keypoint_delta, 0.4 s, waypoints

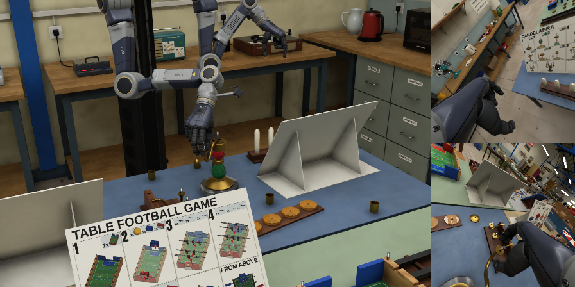R -55 608 1403, -1 99 -10, -38 -10 -92, 44, tips 15 17 124, 24 76 126, 6 76 125, -10 40 62, -22 40 55. L 234 444 1998, 0 100 0, -96 0 29, 43, tips 15 -7 124, 15 -87 126, 6 -44 74, -10 -40 66, -21 -39 60. Base. Camera 811, -1 39 92, 100 3 0

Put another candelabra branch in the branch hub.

R500493500502501504499500495t500501500i500500500m500500500r500500503l500500502 L500500500t500500500i500500500m500500500r500500500l500500500 B500500500
